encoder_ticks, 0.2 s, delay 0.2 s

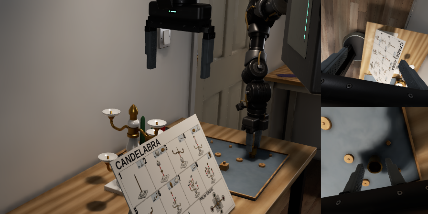R joints 41 76 -121 118 -14 -38 -36, 145 -450 850, 0 0 -100, -62 -79 0, 46. L joints 138 42 -121 127 -73 30 -130, 419 294 1308, 0 0 -100, 87 -50 0, 110. Torso joints 930. Camera 399 1167 1507, 5 -95 -31, -100 -7 3
2518,2912,669,3390,1893,1619,1639,46,3623,2524,671,3487,1222,2390,565,110,930

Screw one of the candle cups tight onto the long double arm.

2499,2888,668,3360,1917,1624,1635,46,3623,2524,671,3487,1222,2390,565,110,930
